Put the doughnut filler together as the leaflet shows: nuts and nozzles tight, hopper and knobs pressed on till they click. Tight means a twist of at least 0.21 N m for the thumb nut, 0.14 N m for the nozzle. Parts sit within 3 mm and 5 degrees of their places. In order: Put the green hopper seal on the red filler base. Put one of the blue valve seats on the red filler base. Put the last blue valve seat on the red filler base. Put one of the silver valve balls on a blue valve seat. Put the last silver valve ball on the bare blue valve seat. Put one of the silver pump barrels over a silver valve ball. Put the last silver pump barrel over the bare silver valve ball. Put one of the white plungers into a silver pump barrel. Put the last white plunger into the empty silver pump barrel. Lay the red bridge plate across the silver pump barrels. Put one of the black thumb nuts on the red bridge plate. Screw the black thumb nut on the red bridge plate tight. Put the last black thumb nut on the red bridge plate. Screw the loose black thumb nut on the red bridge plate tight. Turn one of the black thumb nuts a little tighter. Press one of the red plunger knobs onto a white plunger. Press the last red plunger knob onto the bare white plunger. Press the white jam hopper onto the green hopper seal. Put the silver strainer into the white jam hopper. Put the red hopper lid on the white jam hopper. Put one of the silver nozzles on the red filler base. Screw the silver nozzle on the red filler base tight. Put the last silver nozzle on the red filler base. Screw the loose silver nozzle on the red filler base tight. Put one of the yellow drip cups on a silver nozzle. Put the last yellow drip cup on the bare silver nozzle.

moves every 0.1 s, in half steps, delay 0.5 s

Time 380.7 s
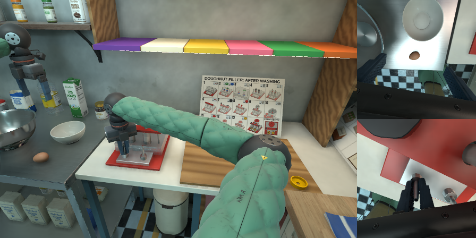C530 R444629401500600500581500558009e551577333 L360576421499600500595500467110e261557351

R502496499500622500500e491516504
R503496498500622500500
R503496498500622500500
R504496499500618500500
R504496499500618500515e491514504
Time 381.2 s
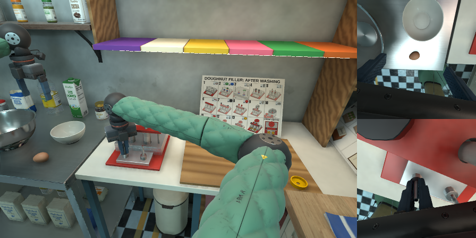C530 R444629401500600500596500529009e551579333 L360576421499600500595500467110e261557351

R504496499500590500508
R503496498500542500500
R503496498
hold
hold
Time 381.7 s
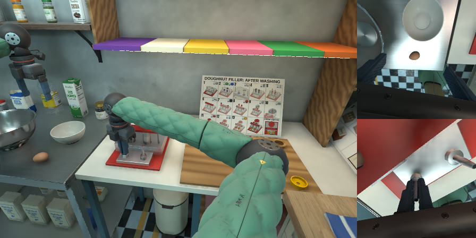C530 R444629401500600500573500432009e551582333 L360576421499600500595500467110e261557351

hold
R501496497500468500500
R501496497500422500500
R501496497500392500500
R501498497500384500500e494486506
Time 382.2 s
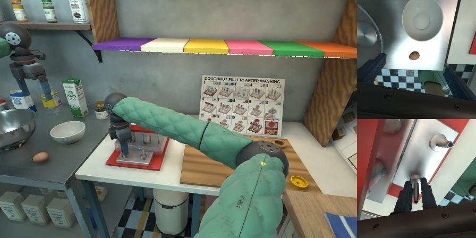C530 R444629401500600500551500414017e551582333 L360576421499600500595501467110e261556351

R501496497500382500500
R502496499501384502500
R501498497501382502500
R502498496500382500483e493494504
R502496496500416500500
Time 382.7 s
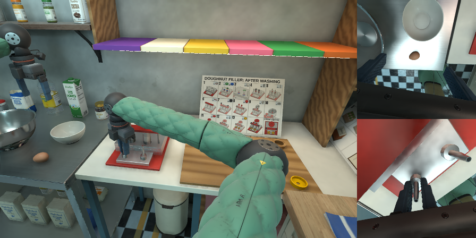C530 R444629401500600500589500454017e551580333 L360576421499600500595500467110e261557351

R501496497500460500500
R502496499
R502496499500502500500
R502496499500534500500
R502496499500580500500e492506505
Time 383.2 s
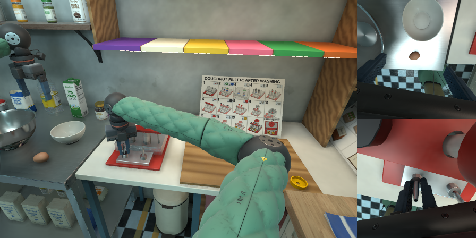C530 R444629401500600500585500552010e551578333 L360576421499600500595500467110e261556351

R502496499500608500500
R502496499500620500500
R503496498500620500500
R504496499500620500500e491518504
R504496499500618500500
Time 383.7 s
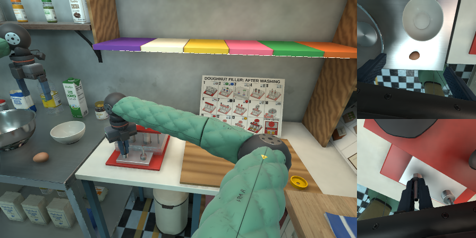C530 R444629401500600500588500547009e551578333 L360576421499600500595500467110e261556351

R504496499500618500500
R504496499500590500500e491514504
R504496499500542500500
hold
hold
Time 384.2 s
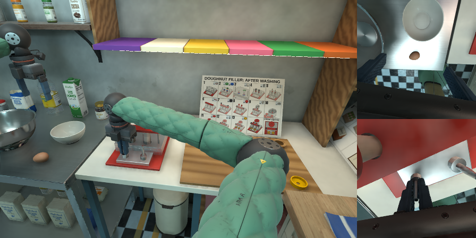C530 R444629401500600500586500449009e551582333 L360576421499600500595500467110e261556351

R501498497500500500500
hold
hold
hold
hold
